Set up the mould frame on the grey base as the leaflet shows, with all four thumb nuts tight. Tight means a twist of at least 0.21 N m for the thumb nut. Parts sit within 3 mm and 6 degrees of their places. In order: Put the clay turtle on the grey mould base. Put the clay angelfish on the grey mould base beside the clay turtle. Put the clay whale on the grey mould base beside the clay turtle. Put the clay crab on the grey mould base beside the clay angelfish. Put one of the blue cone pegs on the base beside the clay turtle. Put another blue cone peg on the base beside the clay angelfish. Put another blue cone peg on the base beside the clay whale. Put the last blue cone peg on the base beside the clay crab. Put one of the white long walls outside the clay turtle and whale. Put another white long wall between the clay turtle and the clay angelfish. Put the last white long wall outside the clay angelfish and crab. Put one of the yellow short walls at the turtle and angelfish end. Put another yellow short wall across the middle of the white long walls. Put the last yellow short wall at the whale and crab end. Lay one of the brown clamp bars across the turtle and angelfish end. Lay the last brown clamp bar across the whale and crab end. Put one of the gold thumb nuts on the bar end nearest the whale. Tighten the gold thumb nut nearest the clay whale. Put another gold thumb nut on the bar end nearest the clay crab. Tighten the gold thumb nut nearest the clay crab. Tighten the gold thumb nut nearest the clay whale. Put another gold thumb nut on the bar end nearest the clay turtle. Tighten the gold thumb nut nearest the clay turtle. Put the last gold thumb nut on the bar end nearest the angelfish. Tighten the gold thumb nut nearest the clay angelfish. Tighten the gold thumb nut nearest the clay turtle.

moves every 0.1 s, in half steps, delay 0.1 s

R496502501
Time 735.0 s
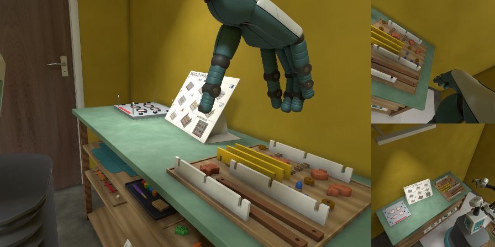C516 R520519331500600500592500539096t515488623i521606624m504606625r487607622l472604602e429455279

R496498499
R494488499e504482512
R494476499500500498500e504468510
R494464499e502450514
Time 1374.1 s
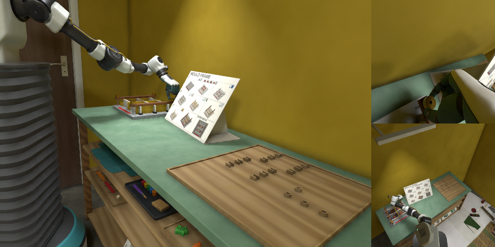C516 R483567612500600499594500465010t514529624i516564625m507543563r490541557l478541552e407512556

hold
hold
Rt507531488r500501499
hold
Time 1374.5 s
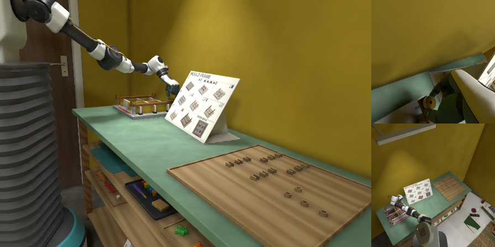C516 R483567612500600498593500464011t514529624i516564625m507545563r490542556l478541551e406512557

R494496491502498500500t504518495i502484495
R495496493502494500500t499502500i500498500r500499500
R497496492500486500500t499498500i500502500
R497496492500474500500t499496500i500504500
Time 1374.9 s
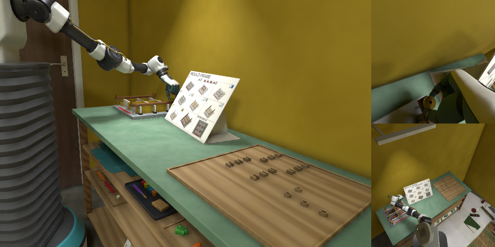C516 R483567612500600499594500467013t515527625i516565626m507545563r490542556l478541551e407513555

R499496492502456500500t500494499i500506499m500499502r500499502l500499501
R498496490502432500500i499506500m500499506r500499506l500499504
R499494492502412500500t501498500i499502500m500498507l500499503
R497494492500396500500m500499507l501499505
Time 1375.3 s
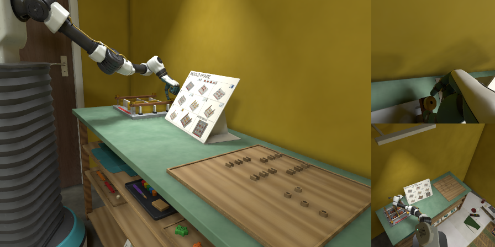C516 R483567612500600499600500503021t514522624i516572625m507544567r490541560l478540553e415516537

R497492492502390500500m500500505r500500502l501500503
R499492492502400500500m500500504r500500502l500501503
R499492492502414500500r500500502l500500502
R499492494502424500500r500500502
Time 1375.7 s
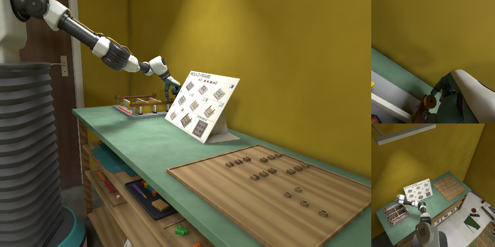C516 R483567612501600498575501566020t515522624i515571625m507543573r490541563l478540557e426506522

R499492492502430500500r500500502
R500492490502436500500l500499501
R498494490502440502500r500499501
R497494492502444502500
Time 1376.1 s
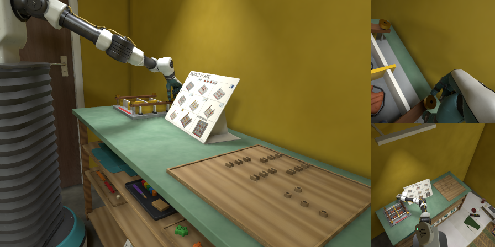C516 R483567612501600499532501595020t515522624i515571625m507543574r490541566l478539559e429500524

R491494493502462500500
R491494493l501500500
hold
hold
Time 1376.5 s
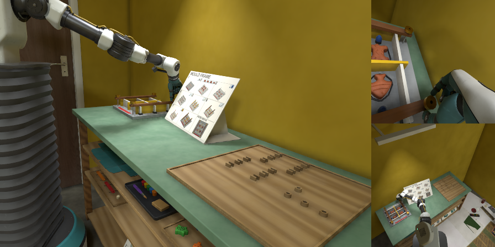C516 R483567612501600500515500599020t515522624i515571625m507543574r490540566l479539559e428499527

hold
R494496491500502500500t500505500i500496500
R494496491500504500500
R492496491500506500500t500505500i500495500
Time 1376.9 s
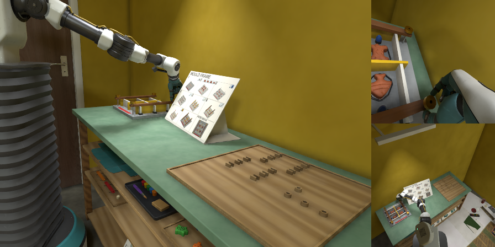C516 R483567612500600500516500599015t515525624i515568625m507543574r490540566l479539559e428500527

R495494493500508500500t500504500i500495500
R494494491500516498500t500504500i499500500
R494494491500526498500t500501500i500498500
R496494490500540498500t501512497i502487497m500501499r500501499l500500499
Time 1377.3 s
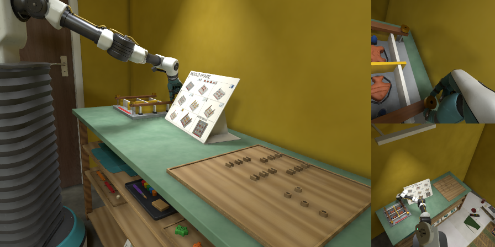C516 R482567612500600499526501596012t515528625i515568626m507543574r490540566l479539559e429500524

R497496492502554500500t503522492i504475491m500500497r500500497l500500497
R497496492502560500500t503529488i505469487m500500497
R497494492502564498500m500500497r500500497l501500497
R497494492500576498500t504529488i505469487m500500497r500500497
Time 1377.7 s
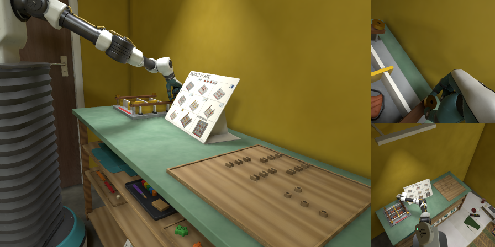C516 R483567612501600499565500576009t514530624i516565625m507544570r491540562l479539556e427503521

R497496492500586500500m500500497l501501498
R497496494502598500500m500500497r500500497l500501498
R499496494500608498500
R497496492500606498500m500500497r499500497l500500498
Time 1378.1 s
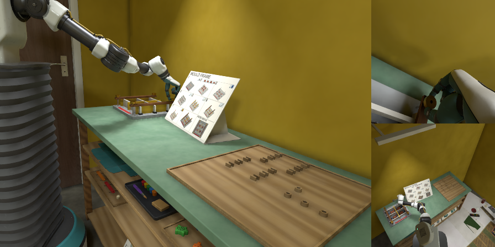C516 R483567612500600500596500527010t515529624i517564625m507544567r491540559l479540554e418514532

R495496493498588500500
R496496490500572500500t505530488i504471487m500500497r500501498l500501498
R496496490498564498500
R494496489498544498500
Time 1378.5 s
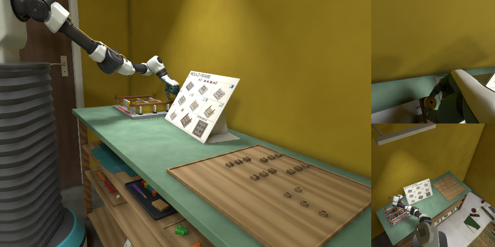C516 R483567612500600499595500468010t515529624i515564625m507544564r491541557l479541551e408514552

Ri505472488m500501499r499502499l500501499
R494496489500504500500
hold
hold
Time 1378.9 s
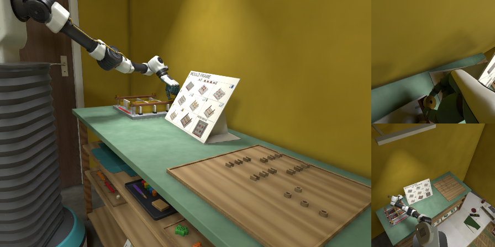C516 R483567612499600499593500464010t516529624i518564625m507545563r490542556l478542551e406512557

R494496491502496500500t502519494i501482494
R494496491502490500500t500503499i499497499
R496496488502478500500t500498500i500501500
R498496488500464500500t500496500i501503500
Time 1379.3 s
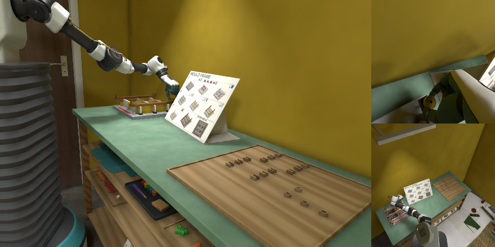C516 R483568612500600499597500474013t516527624i517567626m507545563r490542556l478542551e408514553

R500496490500440500500t500493500i501505500m500500502r500499502l500499501
R501494494502418500500t499494500i499506500m500499506r501497503l501497503
R499494492502402500500t499497500i498503500r500499506l500499504
R497494492502394500500t499500500i498500500m499500506r500499504l500499503
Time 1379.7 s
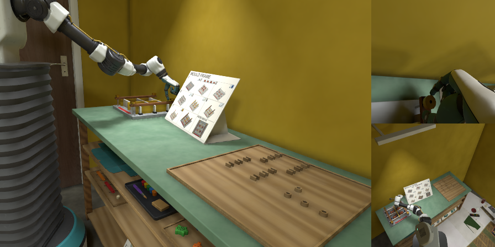C516 R483568612500600499598500522021t516521624i516572626m507544568r490540560l478540553e417515533

R497494492502398500500m499500506r500500503l500500505
R499492492502408500500r500500502l501499504
R499492492502418500500r500500502l501500504
R499490494502426500500r500500502
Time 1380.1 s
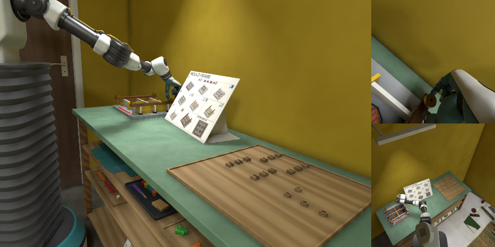C516 R482568611501600498560501580020t515522624i515572626m506543574r490540564l479539559e427504521

R499492492502434500500r500500502l500500501
R499492492502438502500r500500502
R497494492502450502500m500500501
R493494493502470500500
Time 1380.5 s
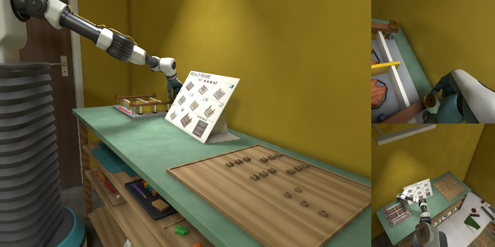C516 R483567612500600500528500596020t515522624i515572626m506543574r490540566l478539559e429500524

hold
hold
hold
R497492494500502500500t500503500i500496499
R497492494500504500500t500504500i500494499
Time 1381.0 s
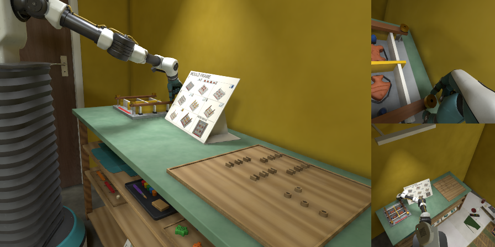C516 R483567612501600500523500597019t515523624i516571626m506543574r490540566l478539559e429499525

R495494495500506500500t500504500i500495500
R495494493500508500500t500504500
R495494493500516498500t500503500i500502500
R495494493502526498500t500503500
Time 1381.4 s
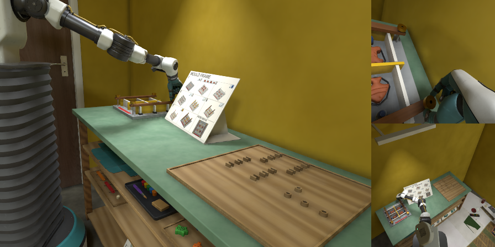C516 R483567612500600499527501596013t515527624i516567626m506543574r490540566l478539559e429500524

R497494492502542498500t500505499i500493498m500500499
R497494492502554500500t502516495i502480495m500500497r500501498l500500498
R497496492500562500500t503527490i504471490r500500497l501500497
R497496492500570500500t504529488i505471488m500500497r500500497
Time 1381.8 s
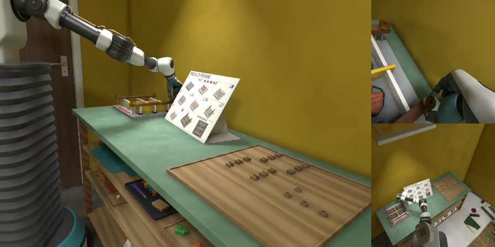C516 R483567612500600499559500581010t514529624i515565625m506543572r490541564l479539558e427503521

R497496494500584498500t504529489i505471488m500500497r500500497l501501497
R497496494502596498500m500500497r500500497
R497496494500606500500m500500497r500500497l500500498
R497496494500606500500t504530488m500500497r500500497l500500498
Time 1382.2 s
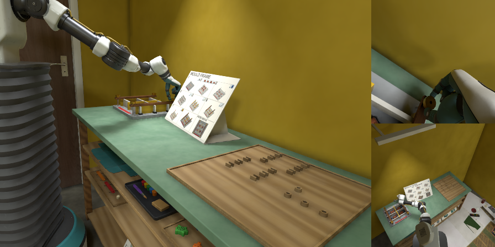C516 R483567612501600500592500540010t514529624i516564625m506543569r490540561l479540555e419513531

R495496495500592500500
R495496493500576498500t505530488m500500497r500501497l500501498
R494496491498566500500
R492496491498550500500
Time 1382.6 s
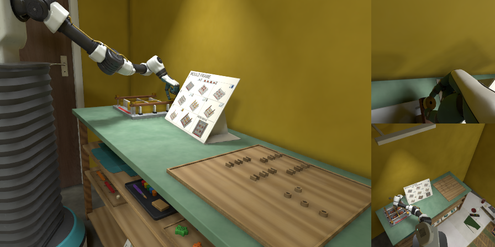C516 R483567612500600500598500481010t513528624i516564625m506543565r490541558l479540552e409514551

R493496493498526500500m500501498r499501499l500501499
hold
hold
Rt506530488m500501500r500502499
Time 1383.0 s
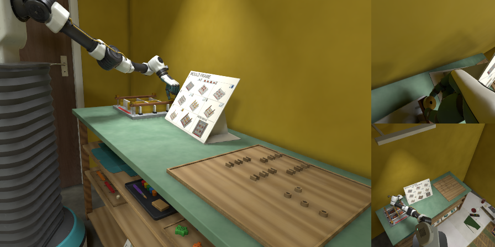C516 R483567612500600499594500465010t513529624i516564625m506544563r490542556l478542551e406512557

hold
hold
R494496491502498500500t503516495i501485495r500499500
R494496489502492500500t500499500i500499500
R496496488502478500500t500498500i500502500
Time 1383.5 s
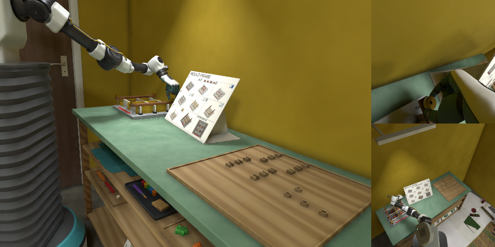C516 R483567612500600499595500469013t514527624i515566625m506545563r490542556l478542551e407513555

R498496488500464500500t500496500i501503500
R498496488500440500500t500494500i500505500m500499503r500499502l500499501
R499496492502416500500t501495500i500505500m500499505r500499506l501497503
R499494492502398500500t501497500i499503500m500500506r500500505l501498505
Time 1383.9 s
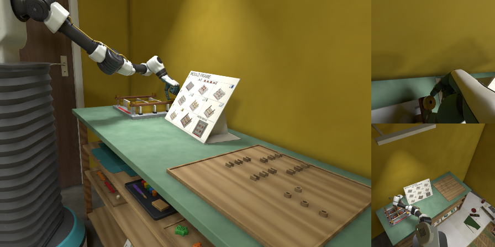C516 R483568612500600499599500514021t514522624i516571625m506544567r490541560l479539553e414516539

R499492492502388500500t501500500m500500506r500499503
R499492492502394500500m500500505r500500502
R499492492502410500500m500499504r500500502l500500502
R499492494502424500500m500500502r500500502
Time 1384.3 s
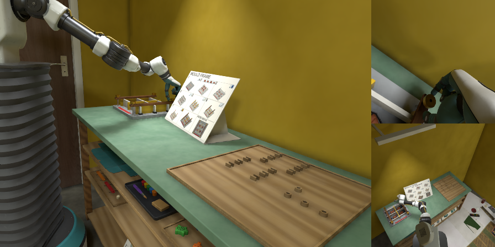C516 R483568611501600499568501573020t515522624i515572625m506544573r490541563l479539557e426506522

R497492492502428500500m500500502r500500502l500500502
R498494490502434500500r500500502l500500502
R498494490500438500500
R497492492500440502500r500499501
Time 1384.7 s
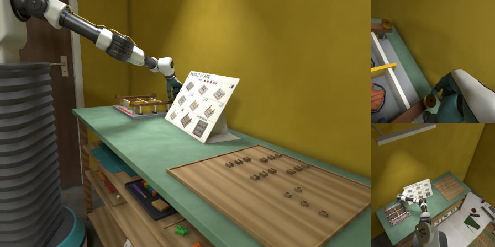C516 R483567611501600499529501596020t515522624i515572625m506544574r490541565l478539559e429500523

R493492493500446502500r500499501
R491494493502466500500
hold
hold
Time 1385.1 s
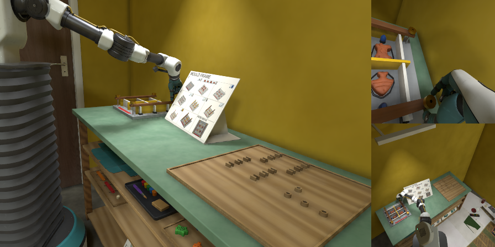C516 R483567612500600500509500600020t515522624i515572625m506544574r490540566l478539559e428499529

hold
R495494493500504500500t501502500i500498500
Rt501504500i500496500
R495494495500506500500t500504500i500496500
R495494493502508498500t500503500i500495500
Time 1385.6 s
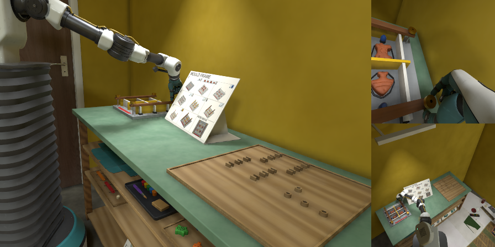C516 R483567612500600499511501599016t515525624i515569625m506544574r490540566l478539559e428500529

R495494493502516498500t500503500i500495500
R496496490500526498500t500503500i500495500
R496496490500540500500i500500499
R496496490500552500500t501509498i502489497m500500499r500500499l501500499
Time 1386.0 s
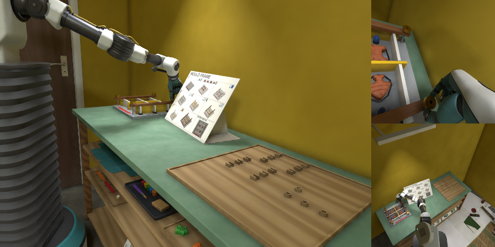C516 R483567612501600499524501597013t515527624i515566626m506544574r490540566l478539559e428500525

R496494490502560498500t502520493i503478492m500500497r500500497l501500497
R497494492502566498500t504528489i505469487
R497494492502570500500m500500497r500500497l501500497
R497494494500578500500m500500497r500500497l501500498
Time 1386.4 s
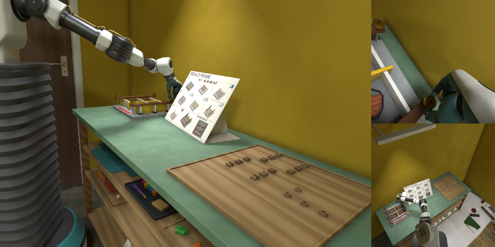C516 R483567612501600499561500579010t515529624i515565625m506544572r490540563l479539557e427504521

R497494494500586500500m500500497r500500497l500500498
R497496494500594498500t502528489m500500497r500500497l500500498
R497496494500598498500
R497496492500596498500i505471488m500500497r500501497l500501498
